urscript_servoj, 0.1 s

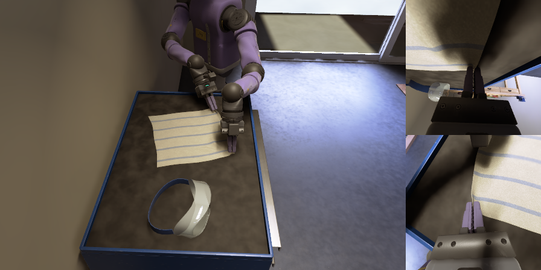R joints 67 -20 -81 66 -123 51 3, 307 282 976, 13 69 -71, 99 -17 1, 2. L joints 46 48 -6 63 27 -85 31, 418 480 976, 29 34 -89, -77 64 0, 2. Torso joints 406. Camera 956 910 1640, -51 -54 -67, -73 68 1
servoj([1.1687, -0.3438, -1.4108, 1.1585, -2.1473, 0.8896, 0.0486]) # right
rq_move(247) # right
servoj([0.7979, 0.8457, -0.1132, 1.0932, 0.4725, -1.4883, 0.5494]) # left
rq_move(248) # left
set_torso([0.406])

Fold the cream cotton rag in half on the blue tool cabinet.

servoj([1.1644, -0.3544, -1.4163, 1.1348, -2.1411, 0.8887, 0.0376]) # right
rq_move(255) # right
servoj([0.8037, 0.8397, -0.1169, 1.0666, 0.4733, -1.4760, 0.5408]) # left
rq_move(253) # left
